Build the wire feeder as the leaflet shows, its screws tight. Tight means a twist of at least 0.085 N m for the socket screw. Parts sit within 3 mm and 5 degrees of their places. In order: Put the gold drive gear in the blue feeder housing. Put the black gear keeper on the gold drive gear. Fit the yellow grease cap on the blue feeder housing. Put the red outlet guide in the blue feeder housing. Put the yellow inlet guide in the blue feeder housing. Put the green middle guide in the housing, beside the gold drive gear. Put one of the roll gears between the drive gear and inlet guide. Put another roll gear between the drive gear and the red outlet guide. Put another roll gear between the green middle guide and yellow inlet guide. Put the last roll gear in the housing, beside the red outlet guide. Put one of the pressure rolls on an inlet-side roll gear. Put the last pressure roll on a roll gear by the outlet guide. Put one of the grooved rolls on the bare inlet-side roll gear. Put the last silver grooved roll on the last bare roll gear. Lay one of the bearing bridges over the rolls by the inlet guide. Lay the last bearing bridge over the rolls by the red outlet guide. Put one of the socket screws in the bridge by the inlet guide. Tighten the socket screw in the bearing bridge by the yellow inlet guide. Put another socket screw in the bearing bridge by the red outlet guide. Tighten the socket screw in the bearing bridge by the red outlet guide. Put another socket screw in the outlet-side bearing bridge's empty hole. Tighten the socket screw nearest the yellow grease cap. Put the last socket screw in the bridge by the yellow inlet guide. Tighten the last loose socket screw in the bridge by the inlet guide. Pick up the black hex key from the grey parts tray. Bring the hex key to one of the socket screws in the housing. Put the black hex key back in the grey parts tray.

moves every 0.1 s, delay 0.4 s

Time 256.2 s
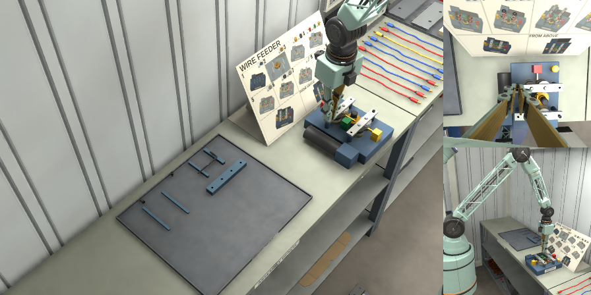C549 R581803544500600500585500553007e614616496

R500501500500539500500
R500501500501539500500
R500501500500539500500
R500501500499540500500
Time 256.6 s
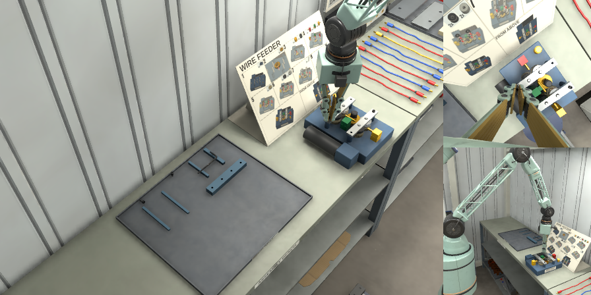C549 R581803544500600500600500502007e614616496

R500502500500540500500
R501502500501539500500
R500502500500539500500
R500502500499540501500
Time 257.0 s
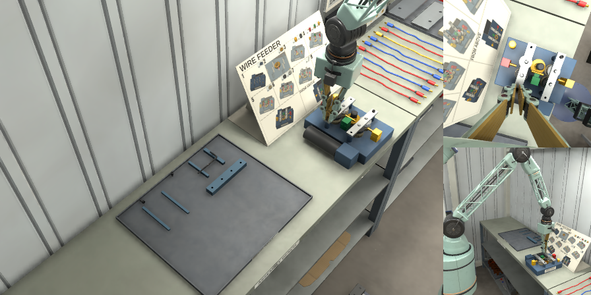C549 R581803544500600500583500444007e614616496

R500502500500540500500
R501502500501539500500
R500502500500539500500
R500502500499539500500
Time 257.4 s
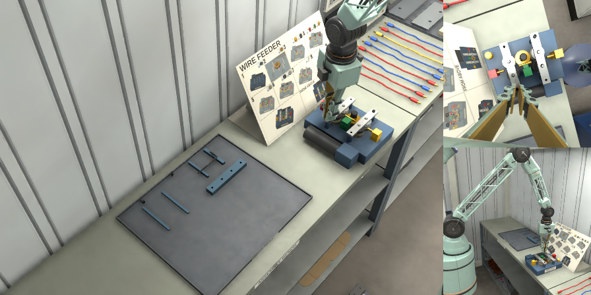C549 R581803544500600499528499404007e614616496

R500502500499539500500
R500502500500534500510
R500502500501519500507
R500502500500506500500
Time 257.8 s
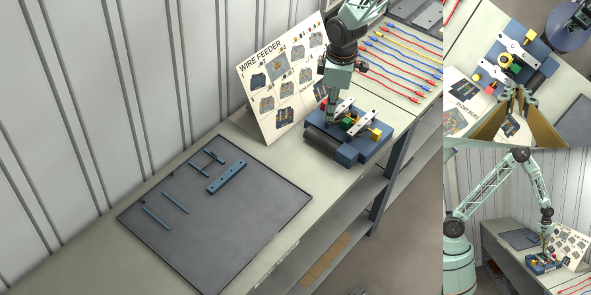C549 R581803544500600500468500405007e614616496

hold
R500501500500499500500
hold
hold
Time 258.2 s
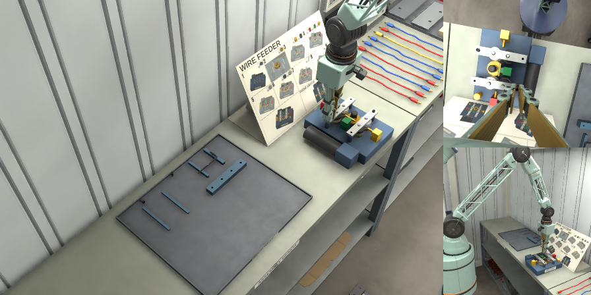C549 R581803544500600500434500425009e614616496

hold
hold
R500500500500483500500
R500500500500466500500
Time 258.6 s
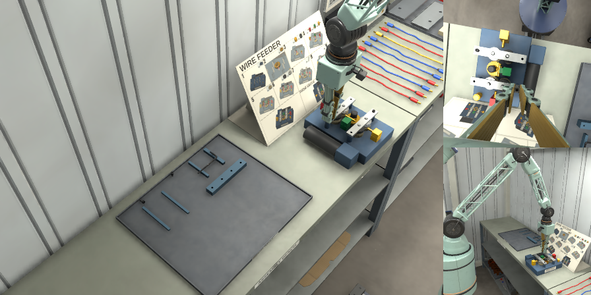C549 R581803544500600500434500425015e614616496

R500500500500460500500
R500500501500460500500
R500500500500461500500
R500500500500461500500
R500500500500460500500
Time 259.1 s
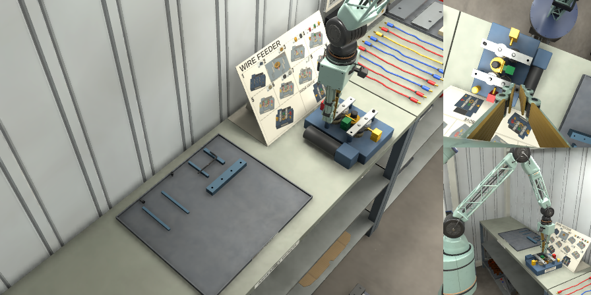C549 R581803544500600500455500411015e614616496

R500500500500460500500
R500501500500461500500
R500500500500461500500
R500500500500461500500
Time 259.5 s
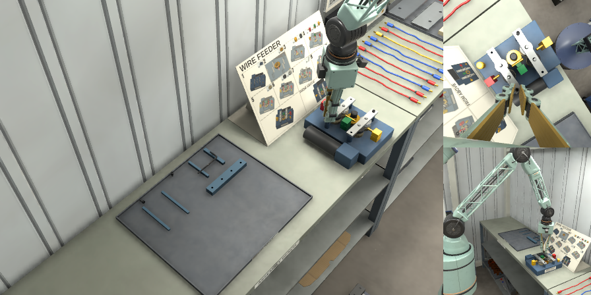C549 R581803544500600500507500400015e614616496

R500500500500460500500
R500500500500460500500
R500500500500461500500
R500500500500461500500
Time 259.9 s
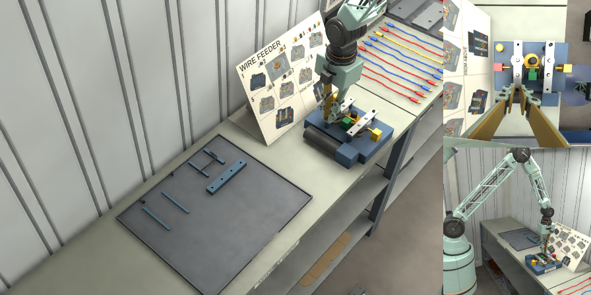C549 R581804544500600500569500427015e614616496

R500500500500461500500
R500500500500461500500
R500500500500460500500
R500500500500460500500
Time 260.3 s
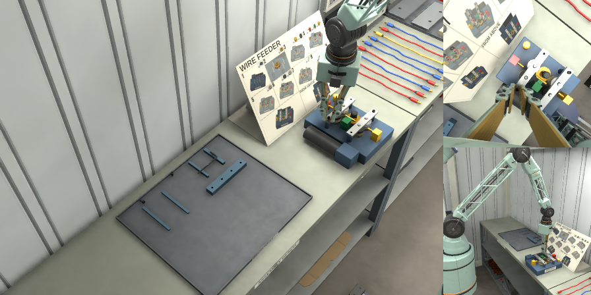C549 R581803544500600500598500480015e614616496

R500500500500461500500
R500500500500461500500
R500500500500461500500
R500500500500461500500
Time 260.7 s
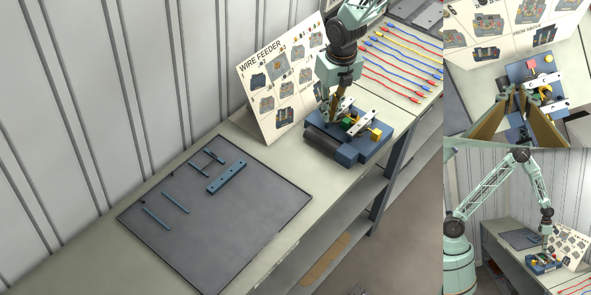C549 R581803544500600500591500541015e614616496

R500500500500461500500
R500500500500460500500
R500500500500460500500
R500500500500461500500
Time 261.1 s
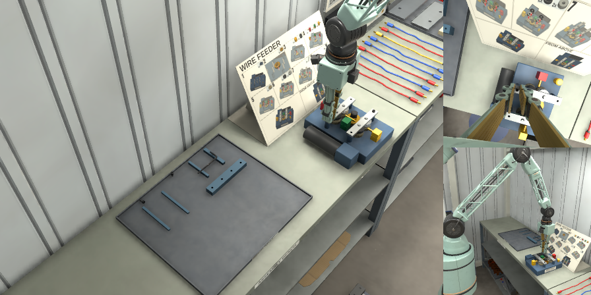C549 R581803544500600500552500586015e614616496

R500500500500461500500
R500500500501461500500
R500500500501461500500
R500500500500461500500
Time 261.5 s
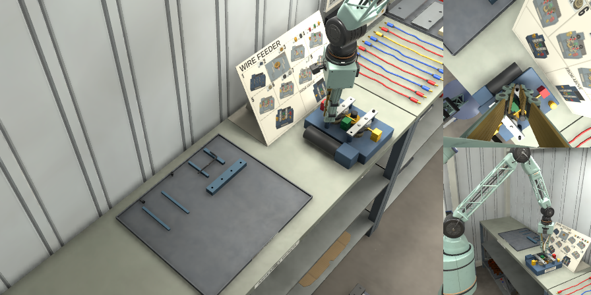C549 R581803544500600500493500600015e614616496

R500500500500460500500
R500500500500460500500
R500500500500461500500
R500500500500461500500
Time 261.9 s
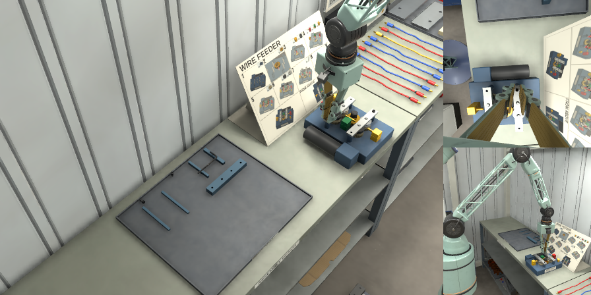C549 R581803544500600501437500578015e614616496

R500500500500461500500
R500500500500461500500
R501500500500465500485
R500500500500481500500
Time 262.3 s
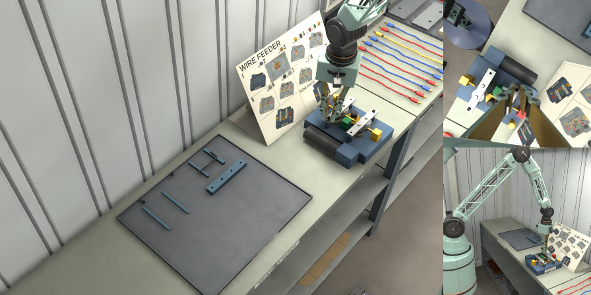C549 R581803544500600500404500527015e614616496

R500500500500495500500
hold
hold
hold
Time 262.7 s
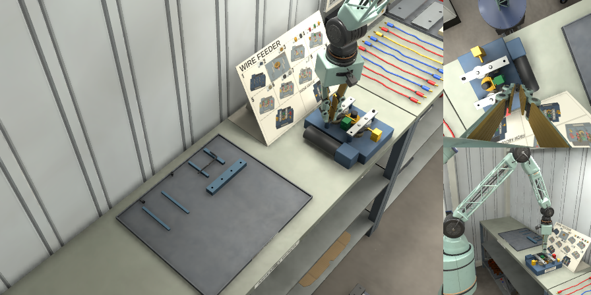C549 R581803544500600500405500469015e614616496

hold
hold
R500500500500517500500
R500500500500534500500
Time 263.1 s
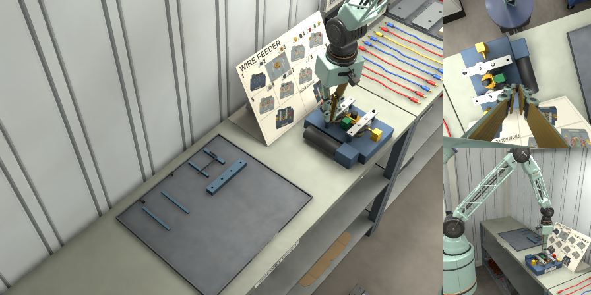C549 R581803544500600500406500465008e614616496

R500500500500539500500
R500500500500539500500
R500501500499539500500
R500501500499540500500
R500501500500540500500
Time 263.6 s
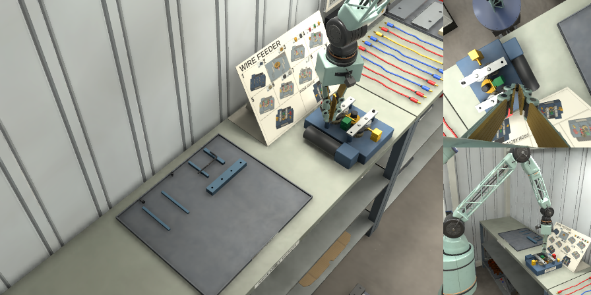C549 R581803544500600500400500491008e614616496

R500501500501539500500
R500501500500539500500
R500501500499540501500
R500501500500540500500
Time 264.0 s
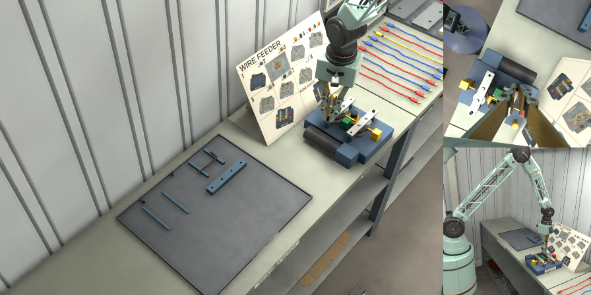C549 R581803544500600499413500550008e614616496

R500501500500539499500
R500501500500539500500
R500501500499540502500
R500501500500540501500
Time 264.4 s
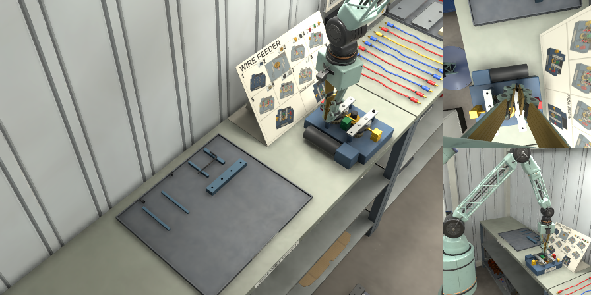C549 R581803544499600500457500590008e614616496

R500501500500539498500
R500501500500539499500
R500501500499540502500
R500501500500540502500
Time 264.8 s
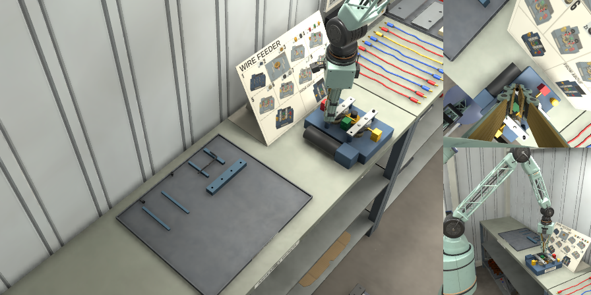C549 R581804544499600500517500599008e614616496

R500501500500539499500
R500501500500539498500
R500501500499539500500
R500501500500539501500
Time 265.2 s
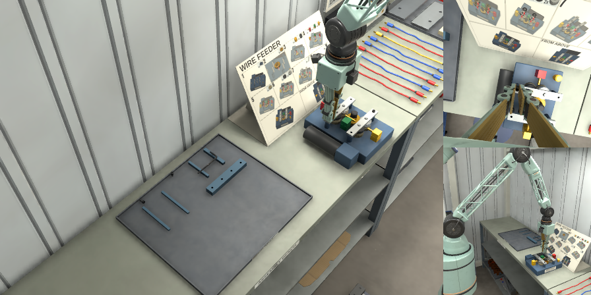C549 R581804544499600500571501571008e614616496

R500501500500540500500
R500501500500540500500
R500501500499539500500
R500501500500539500500
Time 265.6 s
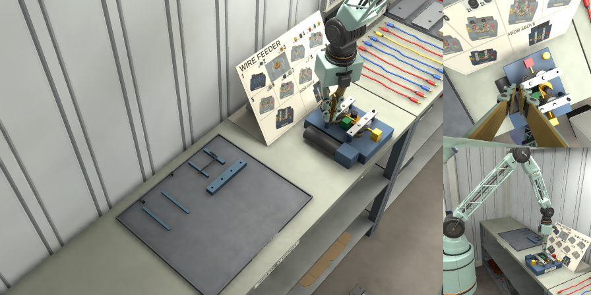C549 R581804544500600500598500517008e614616496

R500501500500539500500
R500501500500539500500
R500501500500539500500
R500501500500539500500
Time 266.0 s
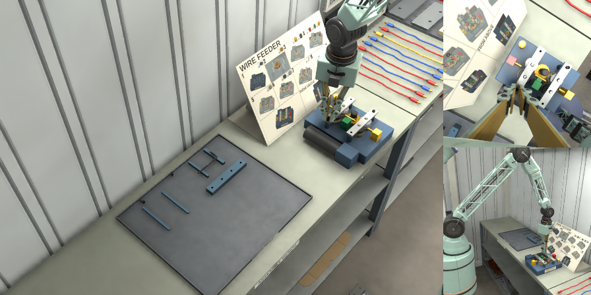C549 R581804544500600500590500457008e614616496

R500501500500539500500
R500501500500539500500
R500501500500540500500
R500501500500540500500
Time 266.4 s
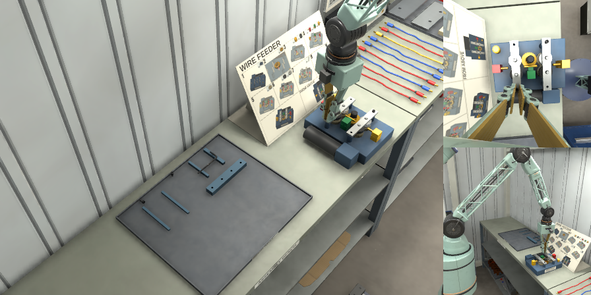C549 R581804544500600500549500413008e614616496

R500501500500539501500
R500502500500539500500
R500502500500535500510
R500502500500519500506
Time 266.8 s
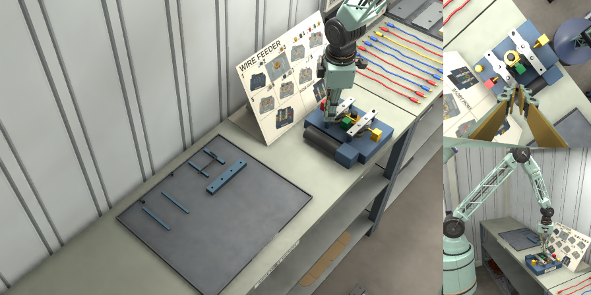C549 R581804544501600500490500400008e613616496

R500502500500505500500
R500501500
hold
hold
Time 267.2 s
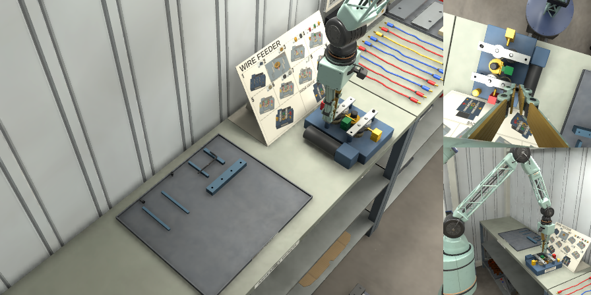C549 R581804544500600500437500422010e614616496

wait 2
R500500500500483500500
R500500500500466500500
R500500500499460500500
R500501500499460500500
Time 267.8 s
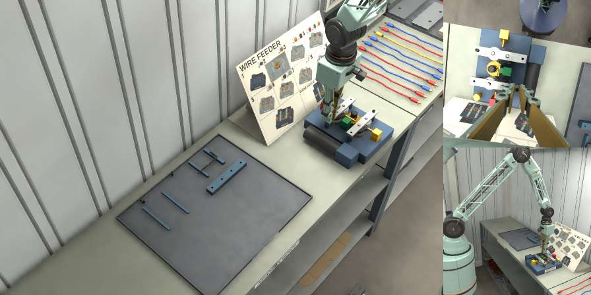C549 R581804544500600500433500425015e613616496

R500500501500460500500
R500500500500460500500
R500500500500461500500
R500500500500461500500
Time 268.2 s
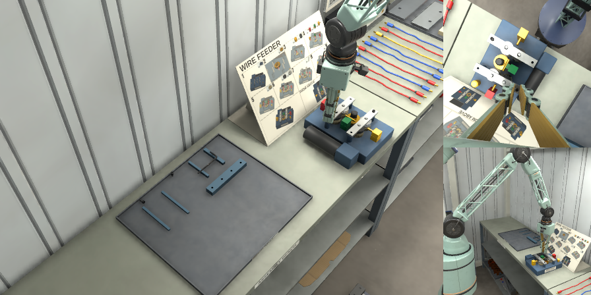C549 R581804544500600500469500405015e613616496

R500500500500461500500
R500500500500460500500
R500500500500460500500
R500500500500461500500
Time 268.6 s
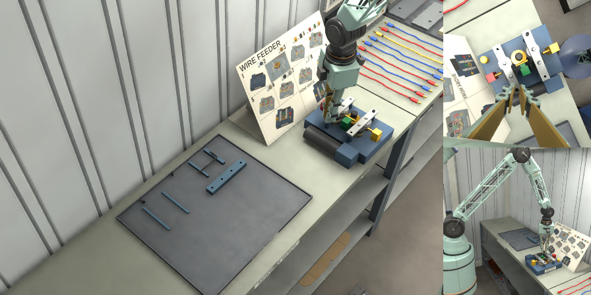C549 R581804544500600500530500404015e614616496

R500500500500461500500
R500500500500461500500
R500500500500461500500
R500500500500461500500
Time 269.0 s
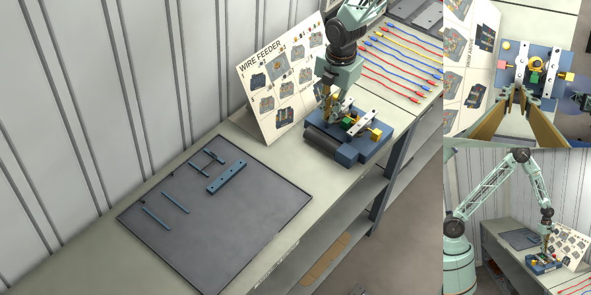C549 R581804544500600500579500439015e613616496

R500500500500460500500
R500500500500460500500
R500500500500461500500
R500500500500461500500
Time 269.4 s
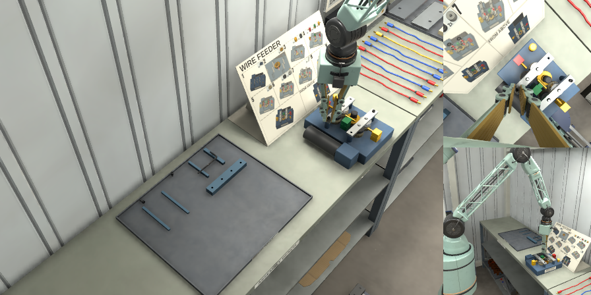C549 R581804544500600500600500495015e614616496

R500500500500461500500
R500500500500461500500
R500500500500460500500
R500500500500460500500
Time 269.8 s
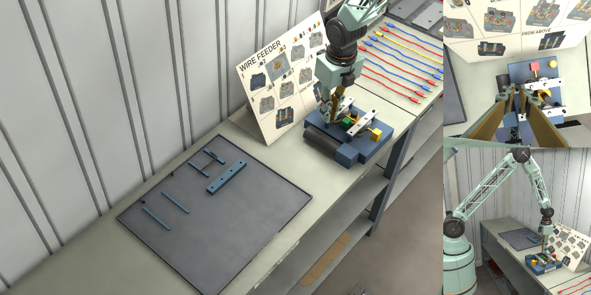C549 R581804544500600500588500547015e614616496

R500500500500461500500
R500500500500461500500
R500500500500461500500
R500500500500461500500
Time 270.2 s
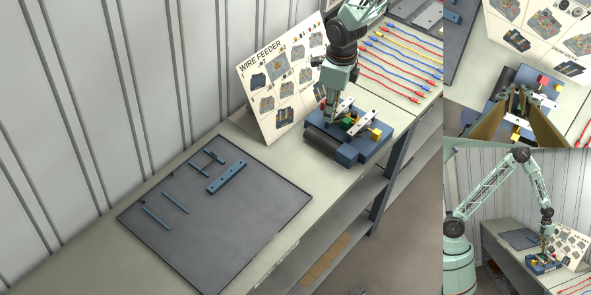C549 R581804544500600500538500593015e614616496

R500500500501460500500
R500500500501460500500
R500499500500461500500
R500499500500461500500
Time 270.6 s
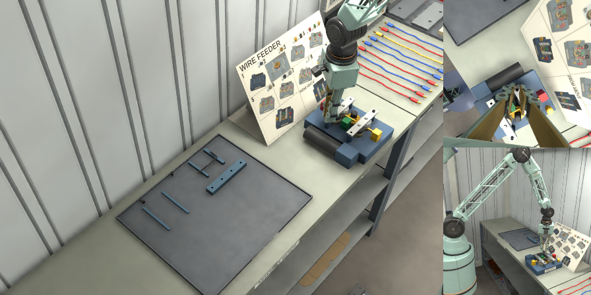C549 R581804544500600500478500598015e614616496

R500500500500461500500
R500500500500461500500
R500500500500461500500
R500500500500460500500
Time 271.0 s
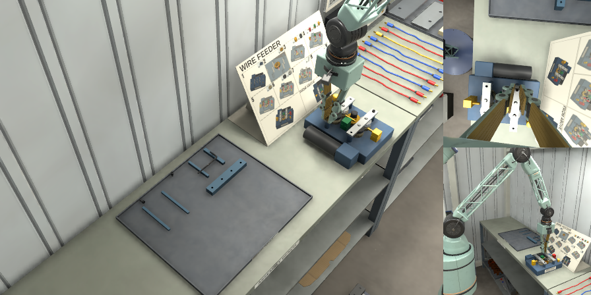C549 R581804544500600500426500567015e614616496

R500500500500460500500
R500500500500466500485
R500500500500481500500
hold
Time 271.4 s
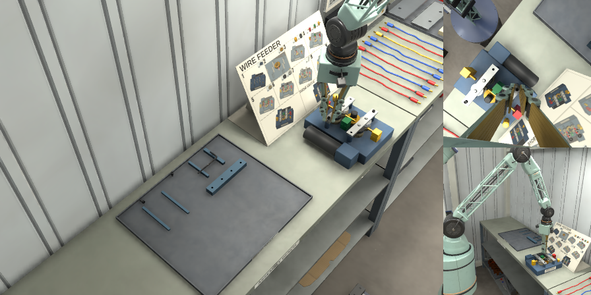C549 R581804544500600500402500520015e614616496

hold
hold
hold
hold
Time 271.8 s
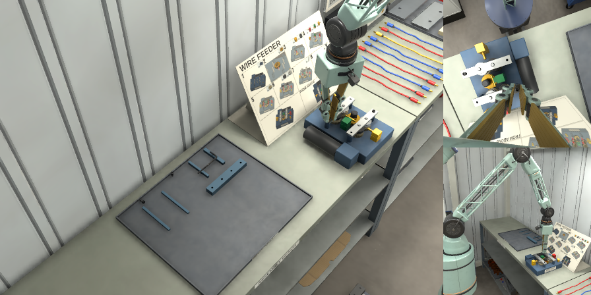C549 R581803544500600500406500465015e614616496

hold
R500500500500517500500
R500500500500534500500
R500500500500539500500
R500500500500539500500
